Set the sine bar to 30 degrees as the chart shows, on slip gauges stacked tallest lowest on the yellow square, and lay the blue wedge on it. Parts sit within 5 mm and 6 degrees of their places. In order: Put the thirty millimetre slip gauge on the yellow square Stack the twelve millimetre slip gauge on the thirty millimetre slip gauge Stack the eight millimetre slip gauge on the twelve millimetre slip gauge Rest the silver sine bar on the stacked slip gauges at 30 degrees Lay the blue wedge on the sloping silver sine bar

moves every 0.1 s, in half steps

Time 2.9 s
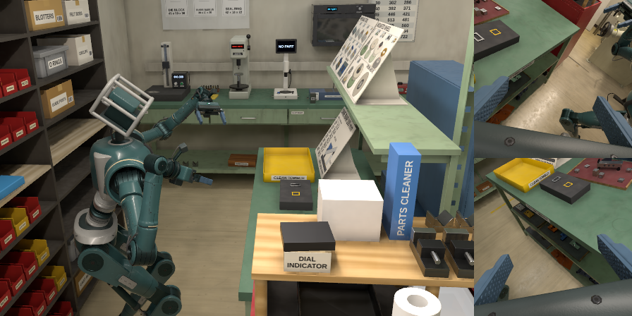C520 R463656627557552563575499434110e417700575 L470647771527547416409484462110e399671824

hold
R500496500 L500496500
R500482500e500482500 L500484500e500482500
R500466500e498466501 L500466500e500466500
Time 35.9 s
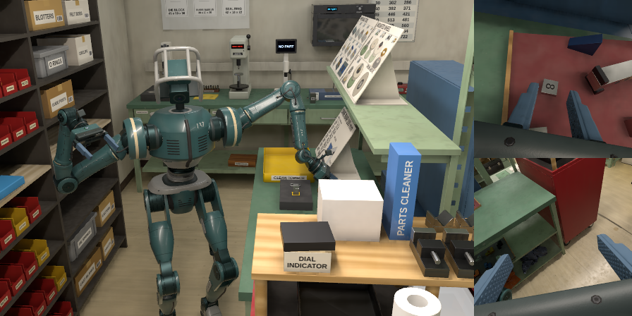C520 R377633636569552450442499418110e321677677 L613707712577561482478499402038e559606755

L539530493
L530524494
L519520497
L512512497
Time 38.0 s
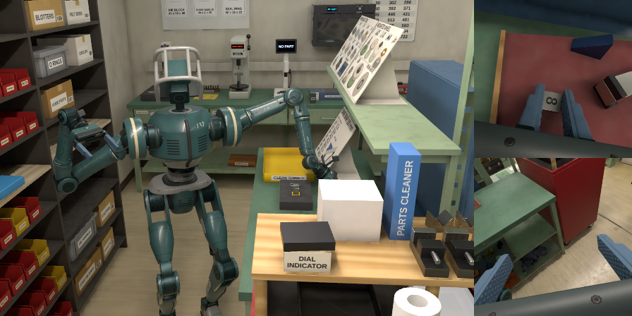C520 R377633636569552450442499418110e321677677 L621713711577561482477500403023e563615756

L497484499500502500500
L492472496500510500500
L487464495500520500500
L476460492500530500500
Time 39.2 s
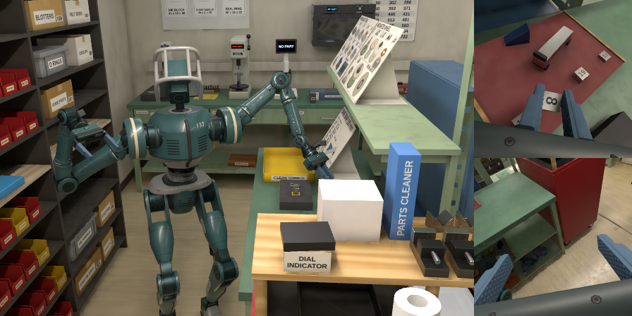C520 R377633636569552450442499418110e321677677 L598695705550561439423500436023e548601777

L443484490500536500500
L443486490500538500500
L443488490500538500500
L441490492500538500500
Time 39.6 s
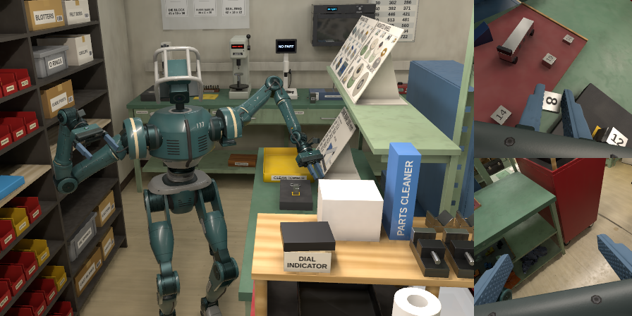C520 R377633636569552450443499418110e321677677 L585692703532561428408500460023e542608793

L441490492500536500500
L441490492500536500500
L439492493500538500500e474586551
L438496491498538501500
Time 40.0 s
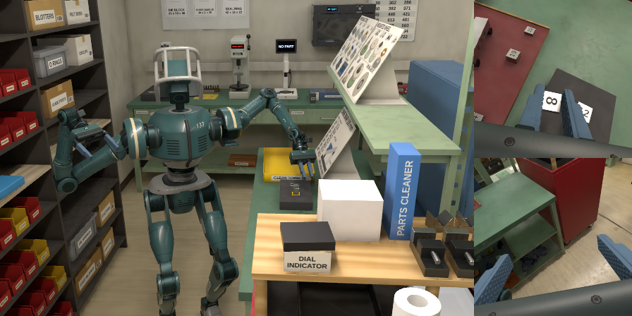C520 R377633636569552450443499418110e320677677 L572691702511562422401500486023e536625806

L441500492498536501500
L448504494500536500500
L458506495500532500500
L473508496500518500500
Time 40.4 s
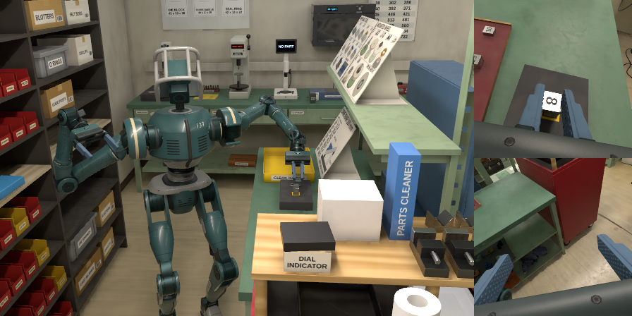C520 R377633636569552450442499418110e320677677 L562692701492561421401500510023e535635809

L484508498500506500500
hold
hold
hold
L501502497
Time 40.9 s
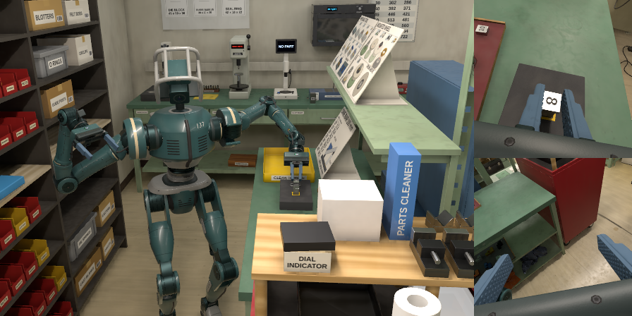C520 R377633636569552450442499418110e320677677 L561693701491561421401500511023e535636809

L498504494
L499506491498500501500
L498506494
L499506496
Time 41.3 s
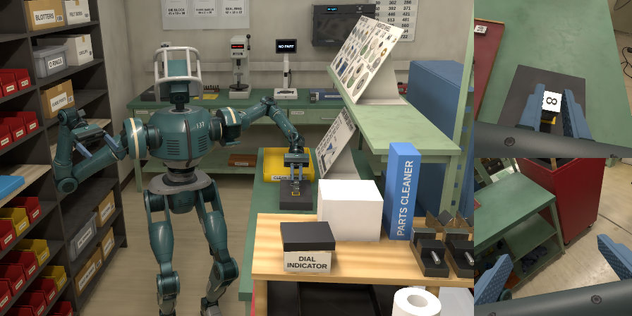C520 R377633636569552450442499418110e320677677 L561694699491561421401500511023e537636808

L499508498
L500508500
L500508500
L500508500
